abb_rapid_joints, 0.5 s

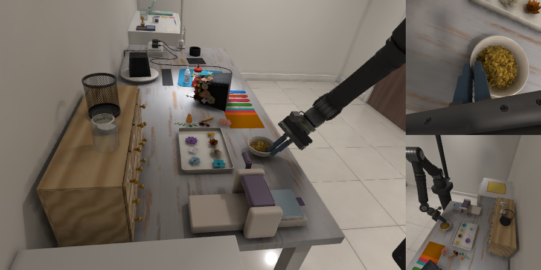R joints -16 49 101 68 45 12, 464 276 39, -5 66 -75, 81 46 35, 6. Camera -201 647 579, 81 -15 -57, -13 -99 8
MoveAbsJ [-15.7,49.3,100.7,68.3,44.5,12.0], vmax, fine, tool0;
g_MoveTo 5.9;

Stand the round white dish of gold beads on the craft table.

MoveAbsJ [-15.8,49.9,100.6,68.9,44.3,11.2], vmax, fine, tool0;
g_MoveTo 0.0;
